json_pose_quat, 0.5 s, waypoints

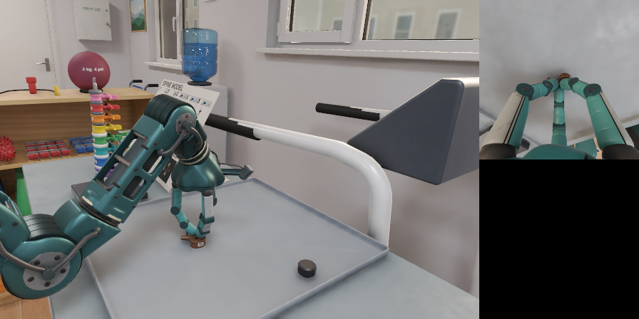R 546 75 895, 1 -1 -100, -90 -43 0, 4, tips 0 -11 153, 9 5 152, -9 5 153. Base. Camera 272 -439 1231, 55 77 -31, 82 -57 4
{"arm": {"position": [0.546, 0.075, 0.895], "rotation": [0.001, 0.846, -0.532, 0.004], "gripper": 0.004, "thumb": [0.000, -0.011, 0.153], "index": [0.009, 0.005, 0.152], "middle": [-0.009, 0.005, 0.153]}, "base": [0.000, 0.000, 0.000]}

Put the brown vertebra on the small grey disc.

{"arm": {"position": [0.517, 0.100, 0.893], "rotation": [0.003, 0.859, -0.512, 0.003], "gripper": 0.005, "index": [0.011, 0.006, 0.153], "middle": [-0.009, 0.006, 0.153]}, "base": [0.000, 0.000, 0.001]}
